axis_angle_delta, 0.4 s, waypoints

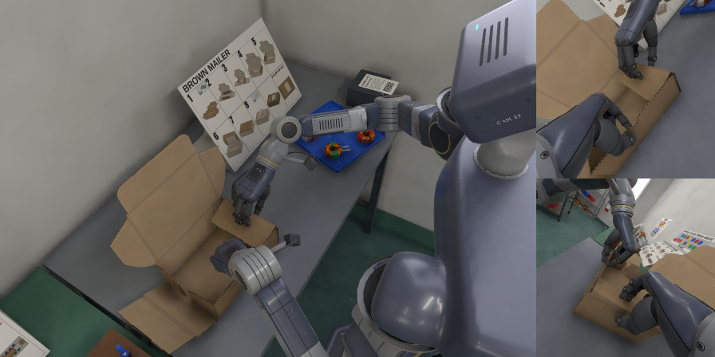R 475 -17 78, 6 30 -95, 17 94 30, 29, tips 15 26 124, 24 68 126, 6 72 127, -10 40 66, -21 39 60. L 429 119 67, 5 -3 -100, -89 45 -5, 3, tips 16 -28 124, 18 -48 123, 6 -45 62, -10 -43 56, -22 -41 51. Base. Camera 105 477 922, 35 -56 -75, -88 -47 -6

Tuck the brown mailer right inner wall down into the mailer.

right position: 0.0 0.1 -0.7; rotation: -0.30 0.68 -0.67 0.7; gripper: 1.4; thumb: 0.1 0.7 -0.1; index: 0.0 0.0 0.0; middle: 0.0 -0.4 -0.1; ring: 0.0 0.0 0.0; little: 0.0 0.0 0.0
left position: 1.5 1.8 5.0; rotation: 0.02 -0.02 -1.00 9.5; gripper: 2.6; thumb: -0.1 1.0 0.0; index: -0.2 -2.5 0.2; middle: 0.0 0.1 0.8; ring: 0.0 0.3 0.5; little: 0.1 0.3 0.6
base: 0.0 0.0 0.0
